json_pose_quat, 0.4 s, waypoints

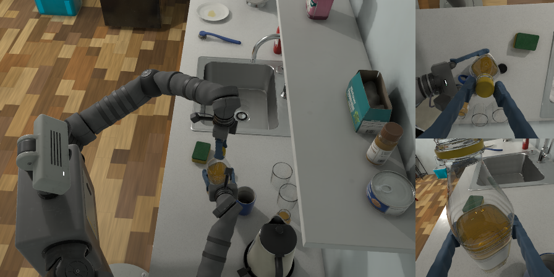R 562 101 128, 15 87 -47, 99 -17 0, 88. L 560 94 287, 0 1 -100, 50 86 1, 35. Camera 276 -660 1338, 19 60 -78, 96 -26 3
{"right": {"position": [0.562, 0.101, 0.128], "rotation": [0.331, -0.656, -0.552, -0.394], "gripper": 0.088}, "left": {"position": [0.560, 0.094, 0.287], "rotation": [0.000, -0.261, -0.965, -0.003], "gripper": 0.035}}

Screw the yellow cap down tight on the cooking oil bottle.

{"right": {"position": [0.562, 0.100, 0.128], "rotation": [0.328, -0.659, -0.549, -0.396], "gripper": 0.078}, "left": {"position": [0.560, 0.094, 0.279], "rotation": [0.000, -0.274, -0.962, -0.002], "gripper": 0.025}}
